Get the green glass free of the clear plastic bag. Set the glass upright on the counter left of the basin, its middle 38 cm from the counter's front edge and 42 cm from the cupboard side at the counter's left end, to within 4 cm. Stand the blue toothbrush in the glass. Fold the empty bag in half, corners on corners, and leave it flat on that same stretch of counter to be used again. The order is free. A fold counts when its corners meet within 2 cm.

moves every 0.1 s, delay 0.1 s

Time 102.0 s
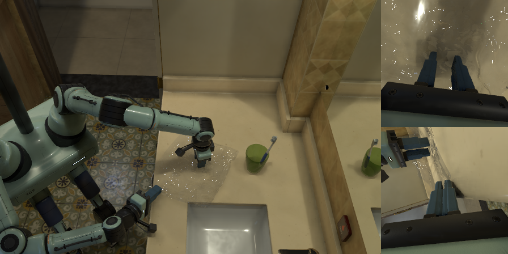C550 R470792420555527579485596478004e364773361 L508794452497599511473489596038e442704436

L498502506498500500510
L499502507498500500500
L499502507498500500509
L499502508499500500500
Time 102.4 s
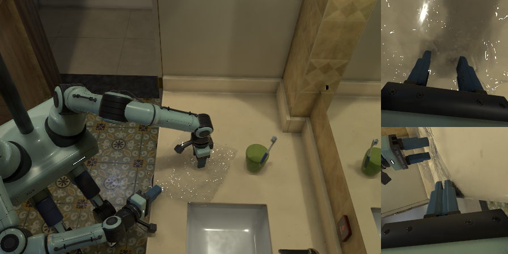C550 R470792420555527579485596478004e364773361 L507794454498600507473492596057e442702438

L498502507499500500510
L498502507499500499500
L498502507499500499510
L498502508
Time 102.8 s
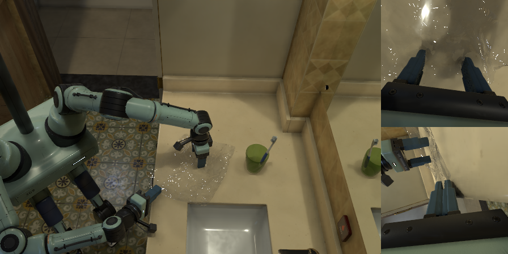C550 R470792420555527579485596478004e364773361 L506794456499600505473495596076e442700439

L499502508500500500509
L499502508499500500500
L499503507499500500510
L498503508499500500500
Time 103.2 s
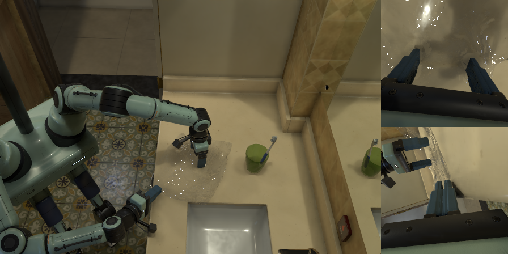C550 R470792420555527579485596478004e364773361 L506794458499600504473496596092e443699441

L498502508499500500500
L499502507
hold
hold
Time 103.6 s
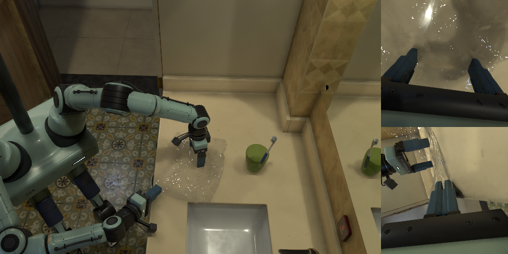C550 R470792421554527579485596478004e364773361 L505794459499600502472498596093e443698442

hold
hold
hold
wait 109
R500483500
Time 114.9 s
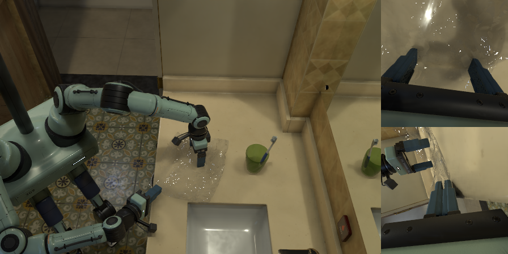C550 R470792421554527579485596478004e364773361 L505794460499600502473498596094e443698443

R500464500500501502505
R502454502505503509500
R502461503511506520507
R505475505520511534500
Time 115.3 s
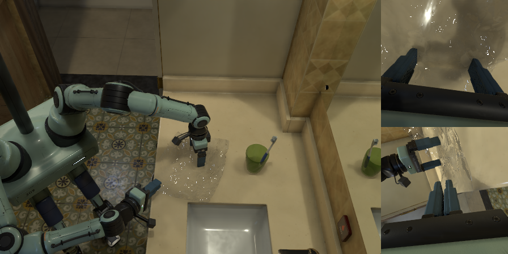C550 R470779421554528579475595483013e366762357 L505794460500600502473498596094e443698443

R507485505526514545507
R509493506530517551500
R511497505531518553508
R511500505531520554500
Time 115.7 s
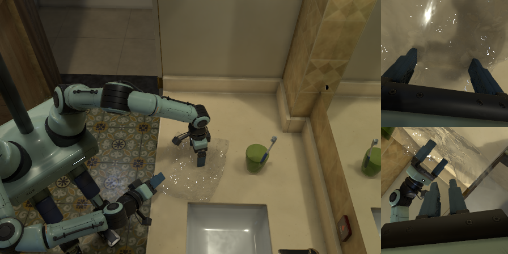C550 R473775423551533579426564521028e371750358 L505794460500600502473498596094e443698443

R511502505530520554508
R510502505529521553500
R509502505529521553508
R509501505529523553500
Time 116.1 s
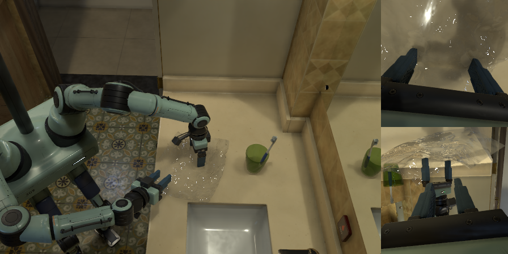C550 R477776425548537579416494554044e377740361 L505794460500600502473498596094e443698443

R509501505528523554508
R508500505528524553500
R508500505527524553508
R508499505527526553500
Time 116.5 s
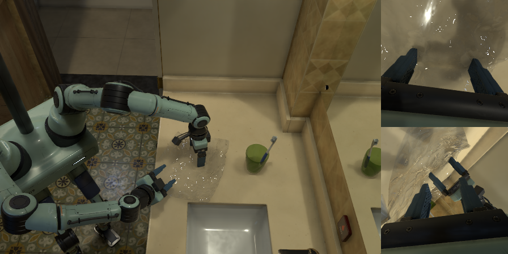C550 R479776426546540579452436560060e381733366 L505794460500600502473498596094e443698443

R509498505527526553508
R509498505526527553500
R510498505526527552508e513487519
R510497506526528552500
